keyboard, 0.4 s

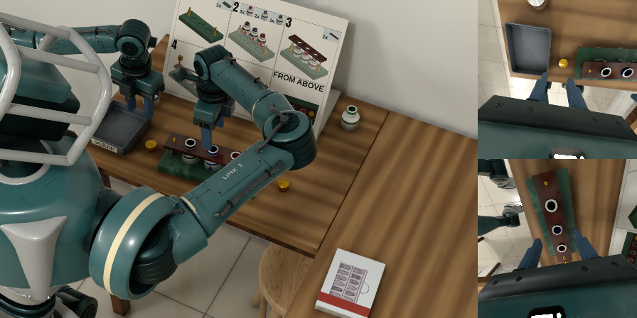R -33 1287 1190, 0 100 0, 34 0 94, 62. L -198 1280 1253, -1 100 0, 85 0 -52, 37. Base. Camera 1412, 1 76 65, 100 -2 0

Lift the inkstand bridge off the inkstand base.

R> f27
